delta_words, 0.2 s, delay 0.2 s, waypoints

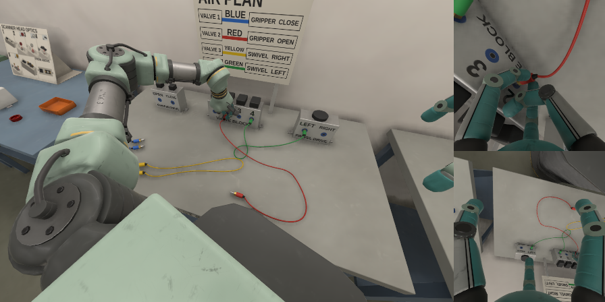R 299 153 122, 0 100 0, -80 0 60, 142, tips 0 -82 147, 71 41 147, -71 41 147. L -11 476 613, 11 95 29, -34 31 -89, 18, tips 0 -28 100, 12 0 143, -11 1 143. Base. Head 36 49. Camera 538, 0 76 65, 100 0 0

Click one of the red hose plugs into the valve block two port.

R right 0 tipaway 0 L right 1 away 3 tipaway 0 open 8t500500501i508496499m492496499 B500500500
